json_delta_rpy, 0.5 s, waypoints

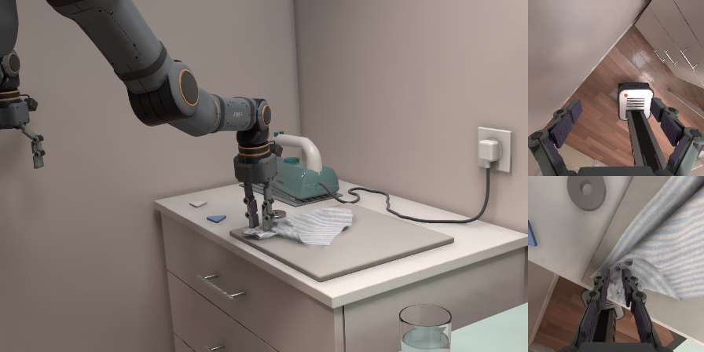R 575 -324 886, 10 1 -99, -29 -96 -4, 21. L 532 216 1013, 0 0 -100, 0 -100 0, 106. Camera -759 -712 1312, 94 26 -23, 25 -96 -7

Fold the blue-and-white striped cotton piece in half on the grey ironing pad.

{"right": {"position": {"x": -1.3, "y": -0.5, "z": 30.1}}, "left": {"position": {"x": 0.1, "y": -0.1, "z": 0.0}, "rotation": {"roll": 0.0, "pitch": -0.1, "yaw": 0.0}}}
